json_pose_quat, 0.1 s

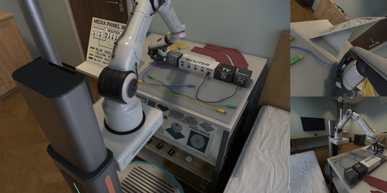R 668 237 31, 15 8 -99, 2 100 9, 0, tips 25 52 154, 26 82 156, 9 64 89, -14 61 80, -31 59 72. Base. Camera -373 -469 797, 59 48 -65, 58 -81 -8
{"arm": {"position": [0.668, 0.237, 0.031], "rotation": [0.074, 0.015, 0.996, 0.044], "gripper": 0.000, "thumb": [0.025, 0.052, 0.154], "index": [0.026, 0.082, 0.156], "middle": [0.009, 0.064, 0.089], "ring": [-0.014, 0.061, 0.080], "little": [-0.031, 0.059, 0.072]}, "base": [0.000, 0.000, 0.000]}

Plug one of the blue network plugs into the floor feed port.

{"arm": {"position": [0.671, 0.236, 0.031], "rotation": [0.074, 0.016, 0.996, 0.044], "thumb": [0.026, 0.059, 0.151], "index": [0.027, 0.074, 0.153], "middle": [0.009, 0.064, 0.090], "ring": [-0.014, 0.061, 0.079]}}
